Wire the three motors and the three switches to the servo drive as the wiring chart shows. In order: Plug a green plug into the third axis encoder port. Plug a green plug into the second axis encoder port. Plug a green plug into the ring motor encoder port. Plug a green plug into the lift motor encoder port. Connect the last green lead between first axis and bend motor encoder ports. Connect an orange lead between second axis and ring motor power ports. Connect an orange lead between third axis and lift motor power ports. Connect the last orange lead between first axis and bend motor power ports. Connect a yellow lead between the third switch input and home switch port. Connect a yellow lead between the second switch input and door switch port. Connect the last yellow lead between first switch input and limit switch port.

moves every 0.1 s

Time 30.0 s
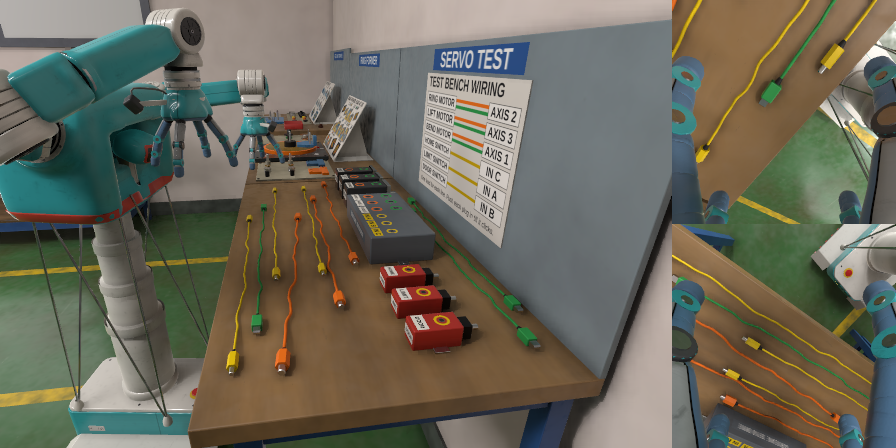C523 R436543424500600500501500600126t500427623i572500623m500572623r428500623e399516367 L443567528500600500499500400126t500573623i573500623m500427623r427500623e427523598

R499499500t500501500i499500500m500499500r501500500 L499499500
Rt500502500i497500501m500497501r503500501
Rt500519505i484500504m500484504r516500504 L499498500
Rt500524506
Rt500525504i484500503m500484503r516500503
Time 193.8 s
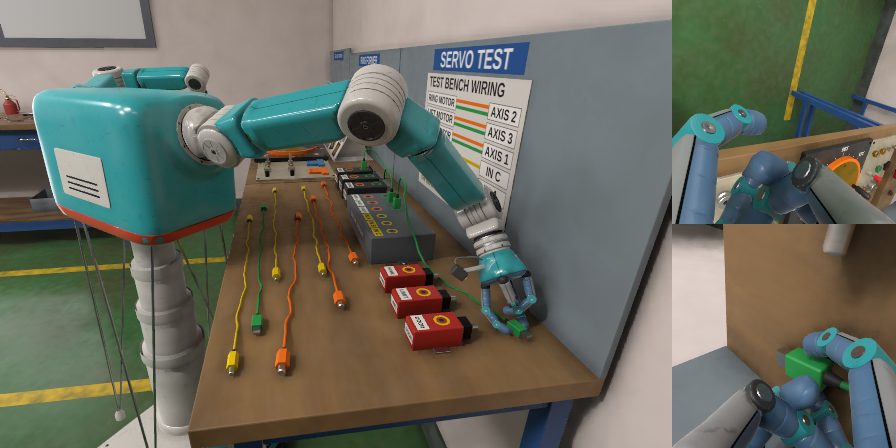C523 R581603384525573436547548574000t500526579i525500625m500525625r515500592e516516403 L372557619477582553412459526000t500474579i525500623m500475624r515500592e312516590

hold
Ri497500500m500497500
hold
hold
Ri498500500m500498500
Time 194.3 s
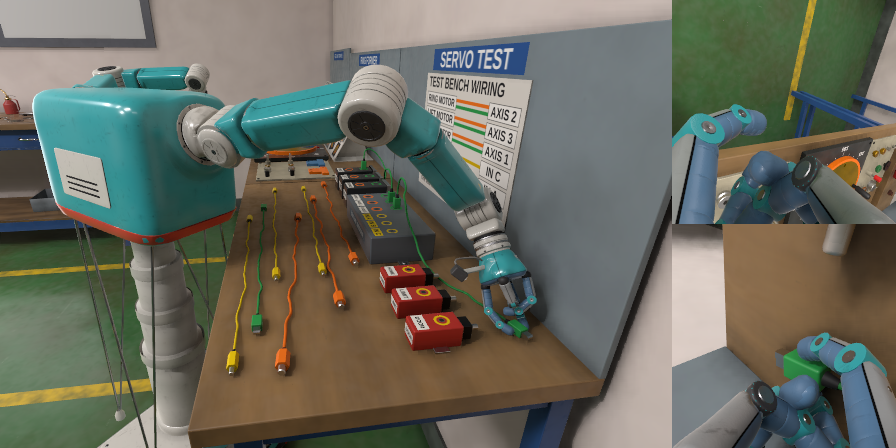C523 R581603384525573436547548574000t500526578i522500625m500521625r515500592e516516403 L372557619477582553412459526000t500474579i525500623m500475624r515500592e312516590

Ri497500500m500497500
Ri496500500m500496500
Ri496500500m500496500
Ri496500500
hold
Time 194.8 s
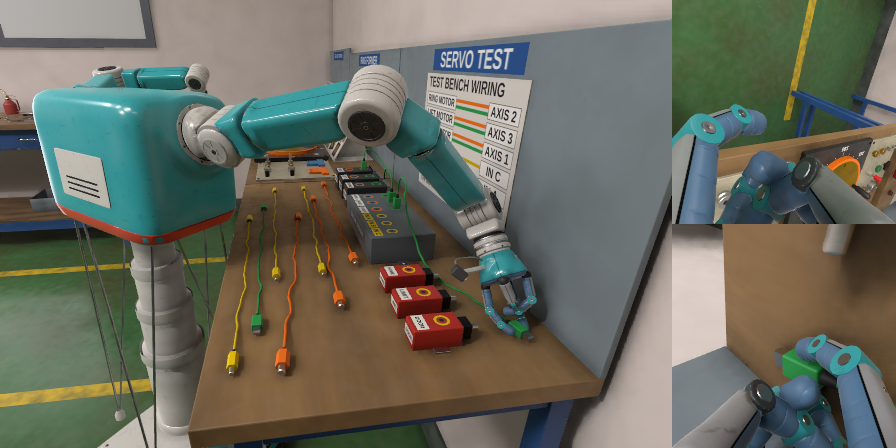C523 R581603384525573436547548574000t500526579i520500626m500520627r515500592e516516403 L372557619477582553412459526000t500474579i525500623m500475624r515500592e312516590

Ri491500496m500490496
Ri486500494m500487495
hold
Ri488500496
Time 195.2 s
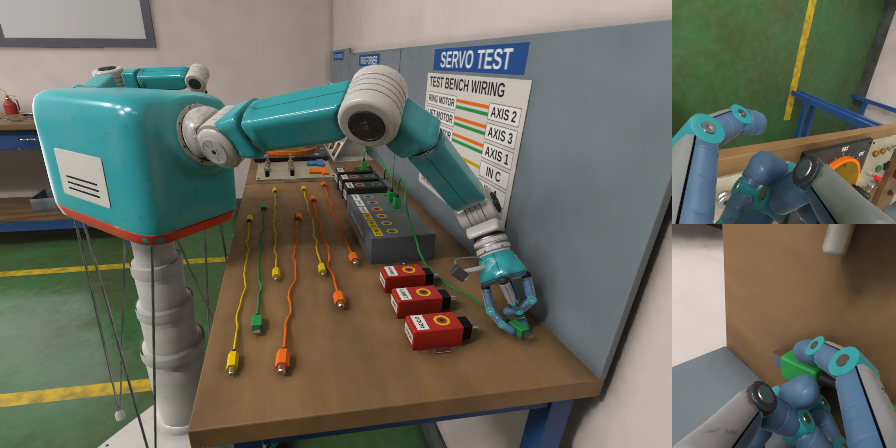C523 R581603384525573436547548574000t500526579i518500625m500519626r515500593e516516403 L372557619477582553412459526000t500474579i525500623m500475624r515500592e312516590

hold
Ri489501496
Ri489501496
hold
hold
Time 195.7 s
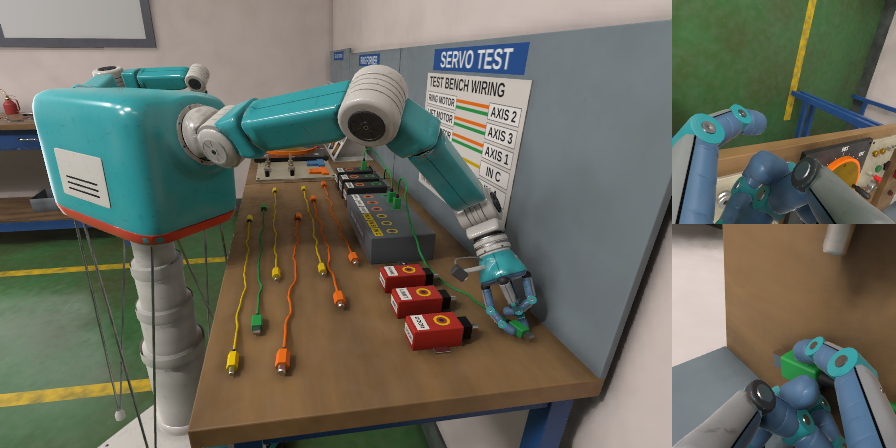C523 R581603384525573436547548574000t500526579i518500626m500519626r515500592e516516403 L372557619477582553412459526000t500474579i525500623m500475624r515500592e312516590

hold
R499495502501501500500
R498491506501503501500
R496485510502505501500
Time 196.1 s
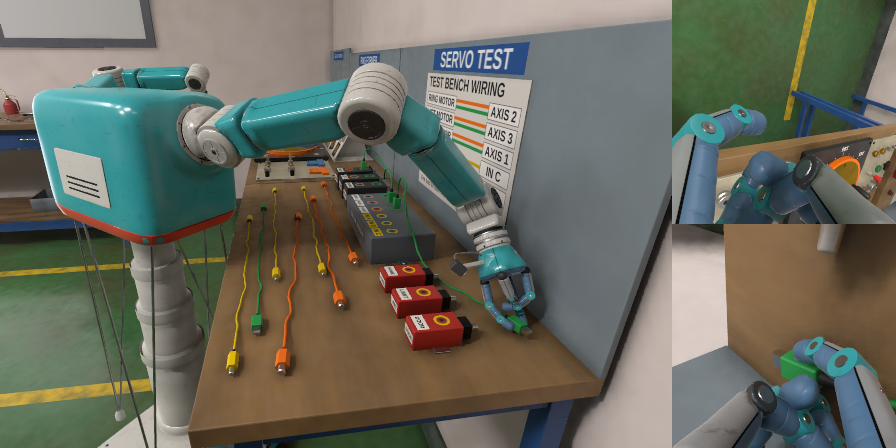C523 R580601386522574436549548573000t500526579i518500626m500519626r515500593e516515403 L372557619477582553412459526000t500474579i525500623m500475624r515500592e312516590

R495480515503507501500
R494476519505509502500
R493475521506511503500
R492473522507511502500
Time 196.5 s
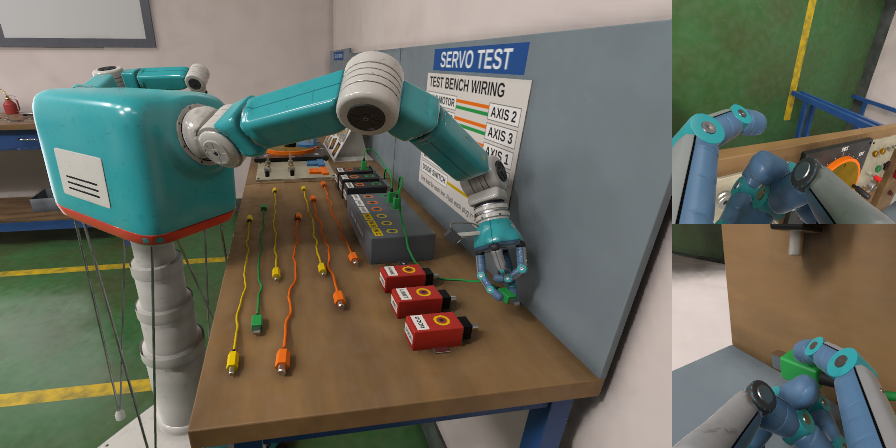C523 R577591394511579440558544568000t500526579i518500626m500519626r515500592e514511403 L372557619477582553412459526000t500474578i525500623m500475624r515500592e312516590

R492473523508511501500
R492474524509511502500
R493474524510511502500
R493474524511510501500
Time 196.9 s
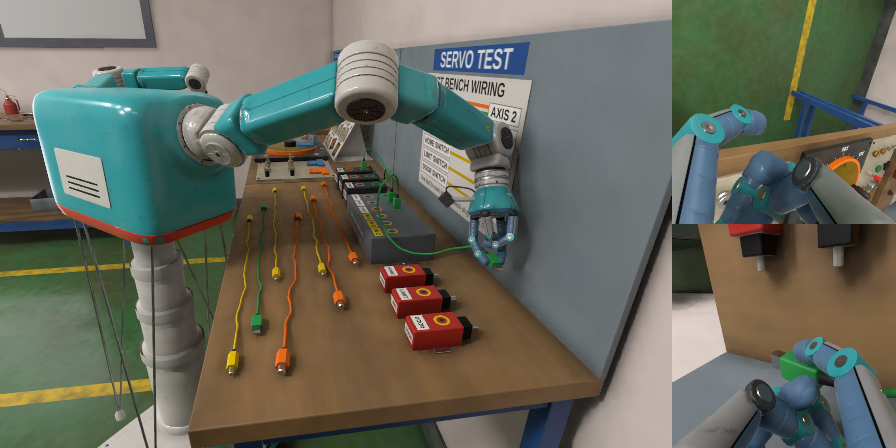C523 R574580405500587451568536564000t500526579i518500626m500519626r515500592e513508402 L372557619477582553412459526000t500474579i525500623m500475624r515500592e312516590

R492475525511509501500
R490476525511509501500
R490477525512508500500
R489478525514506499500
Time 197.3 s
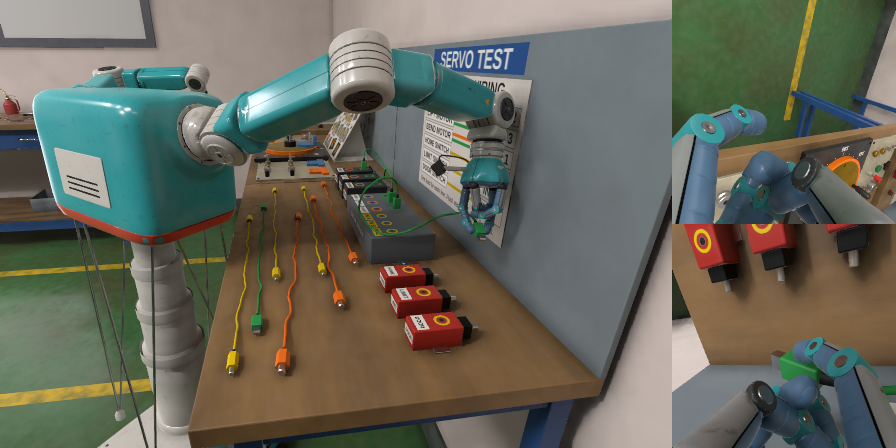C523 R570572416495594465575527561000t500526579i518500626m500519626r515500592e511504401 L372557619477582553412459526000t500474578i525500623m500475624r515500592e312516590

R488478524514506499500
R487477524514505499500
R488477524515505499500
R488477524515505498500
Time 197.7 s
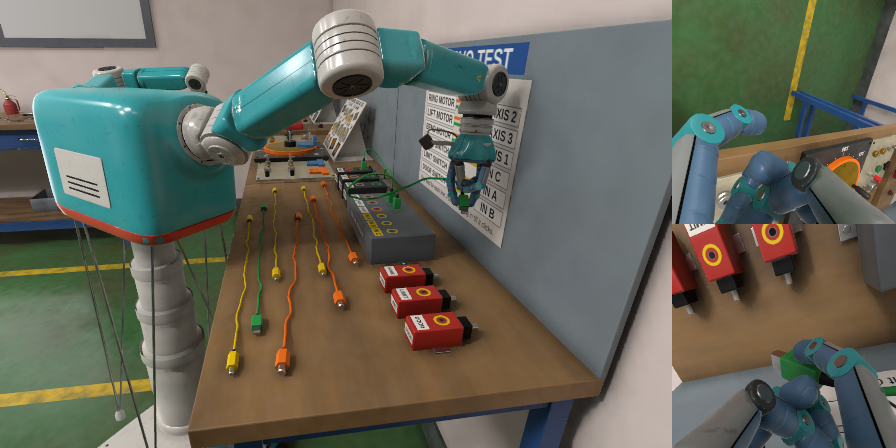C523 R564561429495599490581511558000t500526579i518500626m500519626r515500592e506498398 L372557619477582553412459526000t500474579i525500623m500475624r515500592e312516590

R487477523515505498500
R487478524515505498500
R487480526514505498500
R487483527513505498500
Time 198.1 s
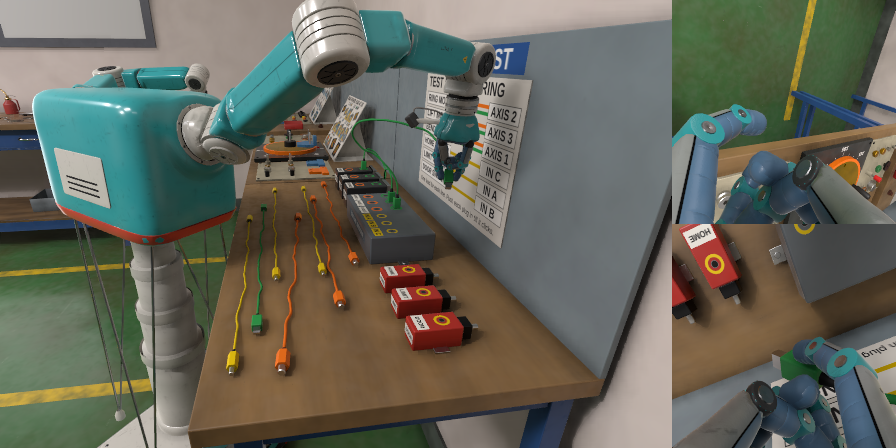C523 R558553440498599511585496553000t500526579i518500626m500519626r515500593e500494395 L372557619477582553412459526000t500474579i525500623m500475624r515500592e312516590

R487485528513506497500
R486486529513506496500
R485486530513506496500
R485487530512506496500
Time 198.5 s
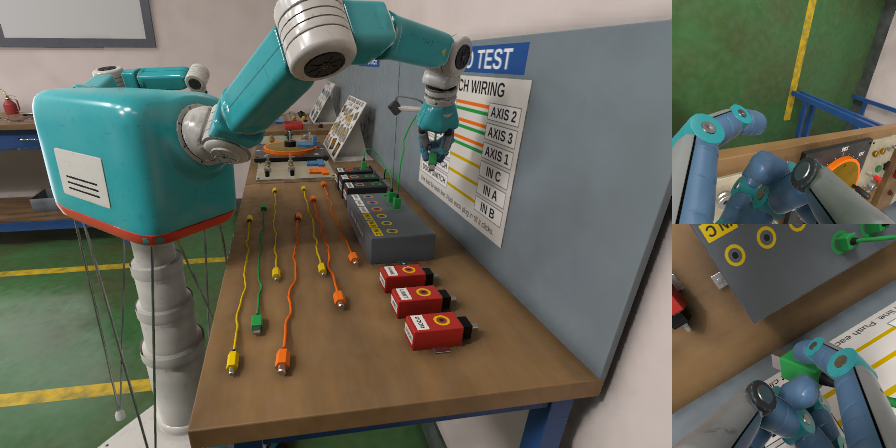C523 R552547454505595530589482542000t500526579i518500626m500519626r515500592e495492392 L372557619477582553412459526000t500474578i525500623m500475624r515500592e312516590

R487488530512506496500
R487488529512506495500
R487487528512506495500
R486487528513506496500
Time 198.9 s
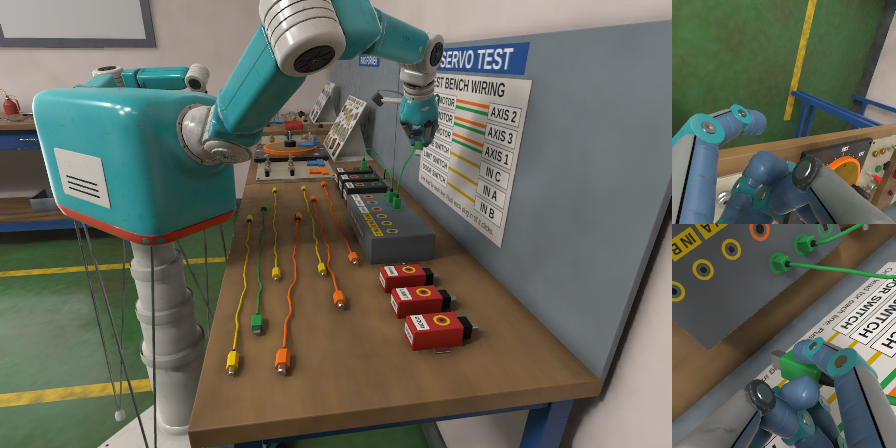C523 R546542468515588545590469529000t500526579i518500626m500519626r515500592e491490390 L372557619477582553412459526000t500474579i525500623m500475624r515500592e312516590

R486489527512506496500
R491493516507504498500
hold
R500498500
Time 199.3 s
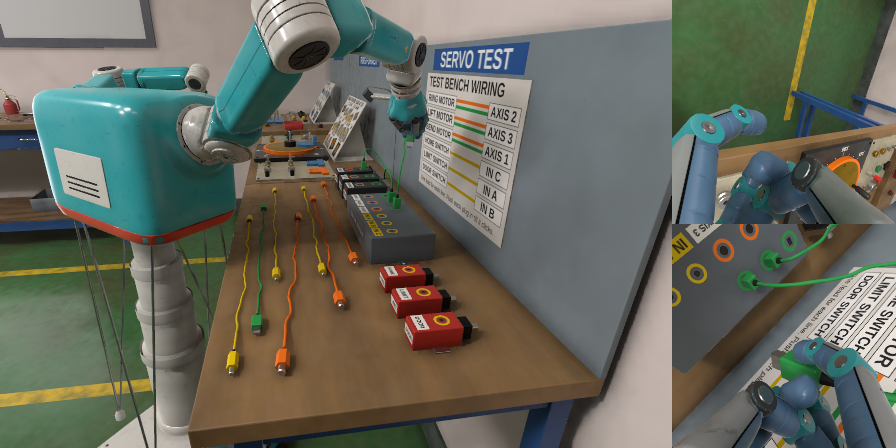C523 R543540474520583552591465522000t500526579i518500626m500519626r515500592e488489389 L372557619477582553412459526000t500474578i525500623m500475624r515500592e312516590

hold
hold
R494495513505502498500
R489493527509504496500
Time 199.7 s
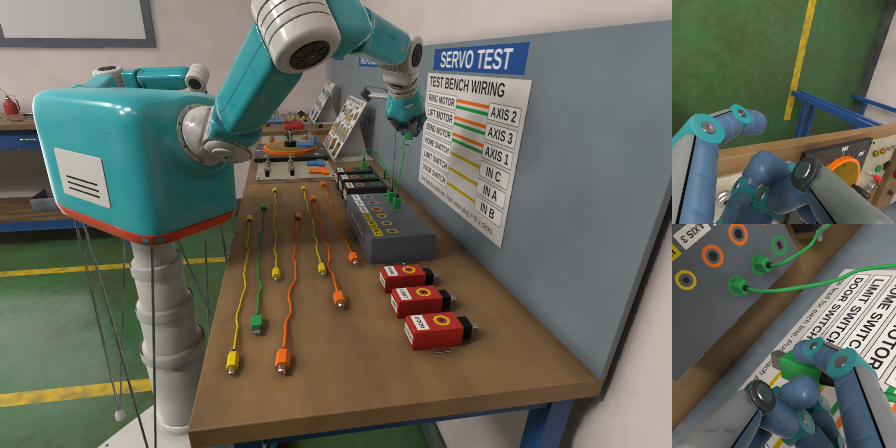C523 R542539478522580556591462518000t500526579i518500626m500519626r515500592e488489389 L372557618477582553412459526000t500474579i525500623m500475624r515500592e312516590

R488494532509504496500
R490496533508504497500
R494499533505502498500e517501514
R495501534503501499500
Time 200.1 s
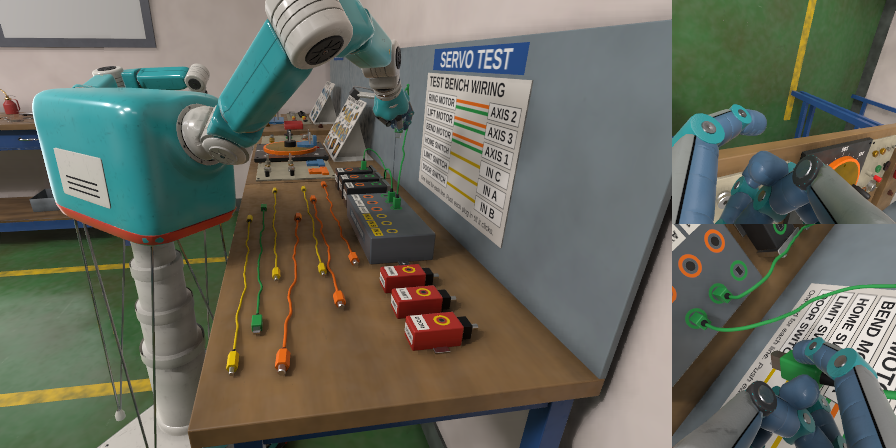C523 R538539493528574562590457511000t500526579i518500626m500519626r515500593e493487394 L372557619477582553412459526000t500474579i525500623m500475624r515500592e312516590

R496503534503500499500
R496503534
R496503534502500499500
R497504533502500498500
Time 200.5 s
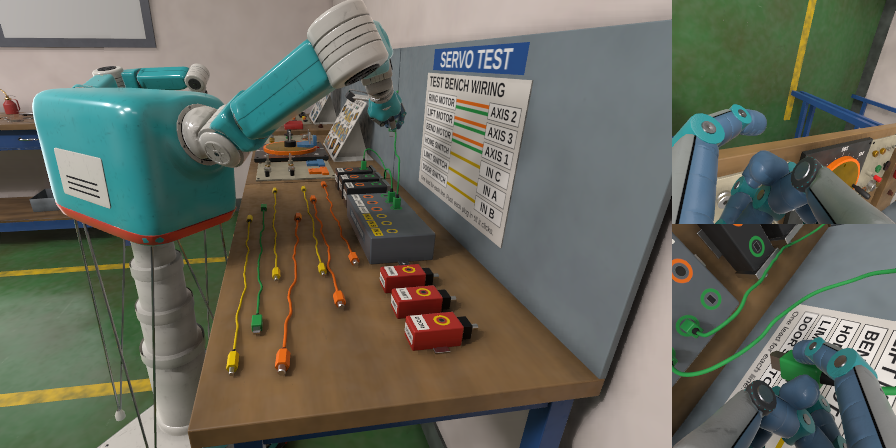C523 R536541508529571564589455510000t500526579i518500626m500519626r515500592e506495402 L372557619477582553412459526000t500474578i525500623m500475624r515500592e312516590

R497504532503500498500e545564522
R498503531503500499500
R498504533502499499500
R498508533501497499500
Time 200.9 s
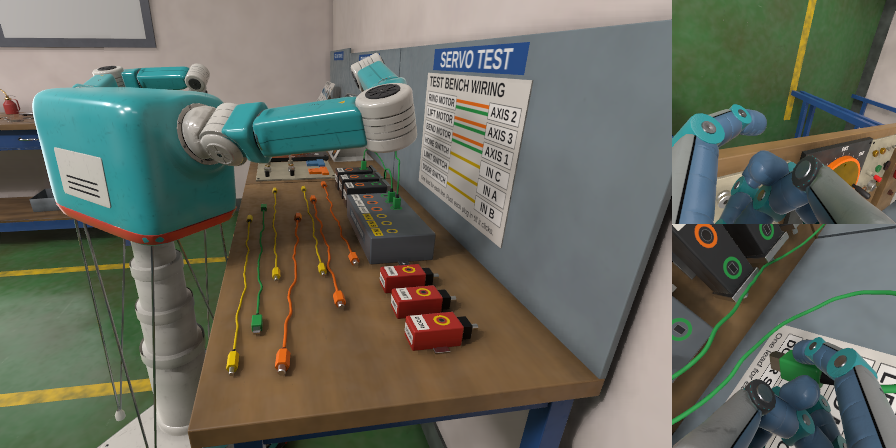C523 R536544523529569566588454509000t500526579i518500626m500519626r515500592e522522415 L372557619477582553412459526000t500474579i525500623m500475624r515500592e312516590

R498512532501496499500
R500515530501495500500
R501517529501494500500
R501517529500494499500
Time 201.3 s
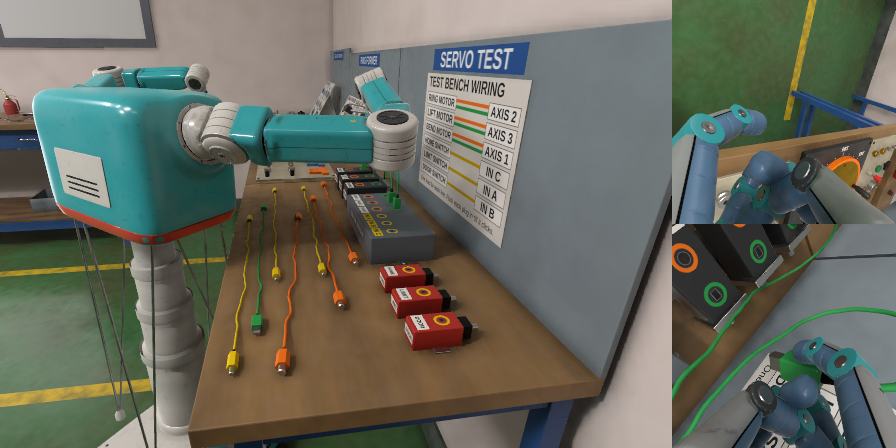C523 R536551536524569569587454516000t500526579i518500626m500519626r515500592e527534429 L372557619477582553412459526000t500474578i525500623m500475624r515500592e312516590

R501517529500494499500
R502518529501493500500
R501518528501493500500
R500518527500492500500
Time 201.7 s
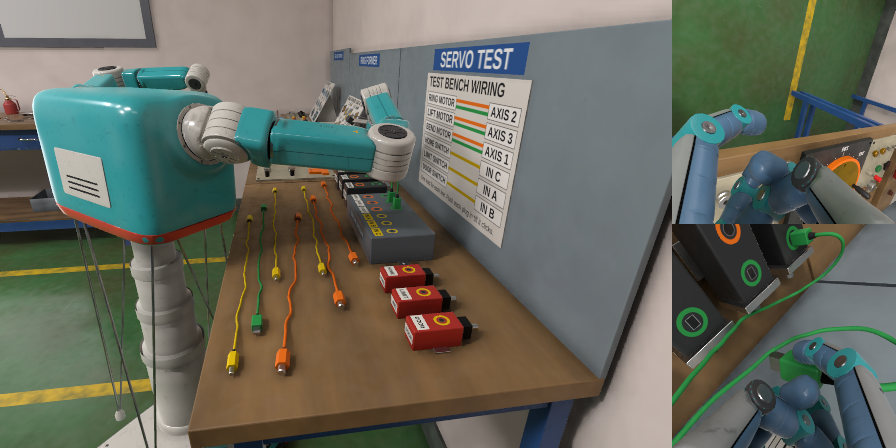C523 R536560550517568571585453525000t500526579i518500626m500519626r515500592e527542440 L372557619477582553412459526000t500474579i525500623m500475624r515500592e312516590

R498518526500489500500
R496519525500487500500
R493517522501486500500
R491516520501485500500
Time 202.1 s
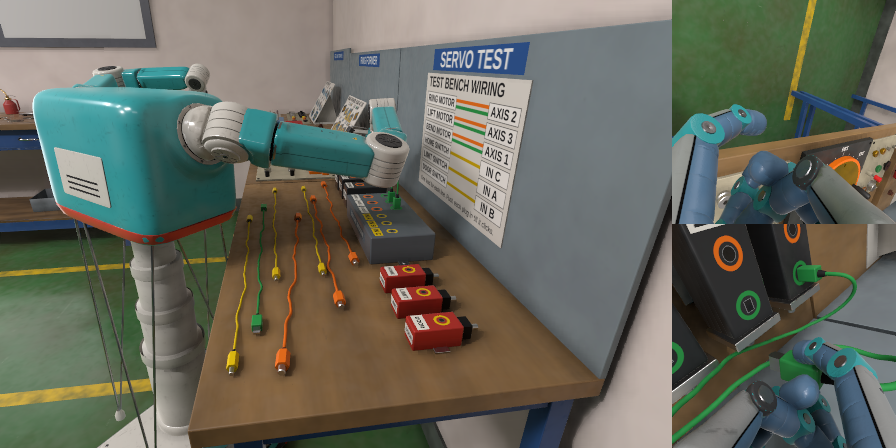C523 R534569560502568573578454542000t500526579i518500626m500519626r515500593e526548450 L372557619477582553412459526000t500474579i525500623m500475624r515500592e312516590

R491518517500485500500
R492520515500485500500
R494522512500487499500
R495523508501490499500
